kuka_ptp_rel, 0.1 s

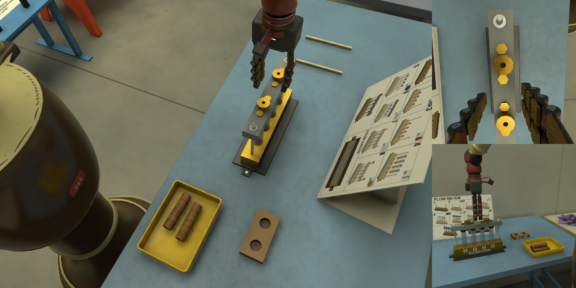R joints -32 24 48 62 0 45 -48, 582 350 1047, 1 0 -100, -99 16 -1, 52. Torso joints 422. Camera 648 -200 1668, -20 48 -86, 96 28 -7

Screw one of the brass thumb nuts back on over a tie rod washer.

PTP_REL {A1 0.85, A2 -1.30, A3 0.48, A4 1.29, A5 0.02, A6 -0.45, A7 -0.87}
